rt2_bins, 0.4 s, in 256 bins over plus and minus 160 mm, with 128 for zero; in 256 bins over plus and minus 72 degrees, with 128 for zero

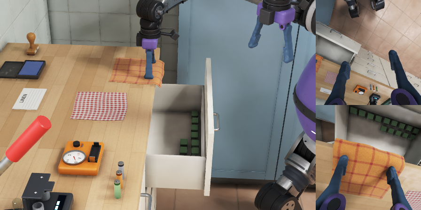R 444 -535 273, 0 0 -100, 71 70 0, 100. L 441 -58 512, 0 0 -100, 0 100 0, 100. Camera 1480 675 1103, -56 -64 -52, -75 66 1

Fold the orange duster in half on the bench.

0 123 133 144 128 128 127 25 128 128 128 128 128 128 0
